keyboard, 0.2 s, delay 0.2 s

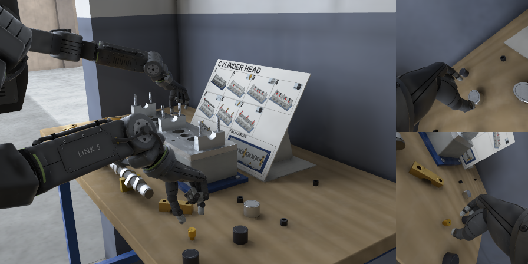R -26 383 700, 18 96 -22, 75 1 66, 21, tips 12 16 104, 12 63 106, 5 37 62, -8 34 55, -18 33 49. L -83 367 1482, 0 100 0, -75 0 -66, 36, tips 12 -6 105, 12 -73 105, 5 -36 62, -8 -33 55, -18 -32 50. Base. Camera 442, -1 30 95, 100 3 0

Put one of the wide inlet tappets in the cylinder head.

R> r2 i4 j3 L> x1
